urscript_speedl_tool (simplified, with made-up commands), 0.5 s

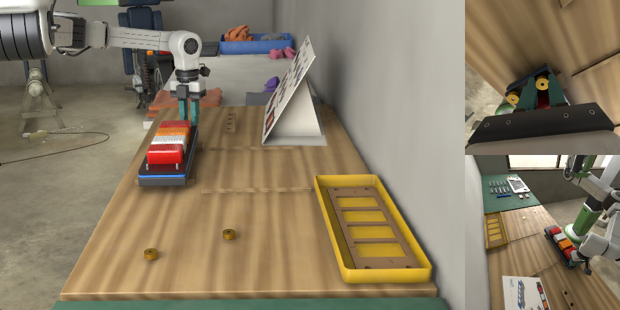R -139 458 1550, 0 100 0, 93 0 -38, 25. Base. Camera 533, -1 35 94, 100 3 0

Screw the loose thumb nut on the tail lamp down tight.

speedl(in_tool([0.000, 0.000, 0.000, 0.01, 0.00, 0.47]), a=5)
rq_move(147)
set_base([0.000, 0.000, 0.000])
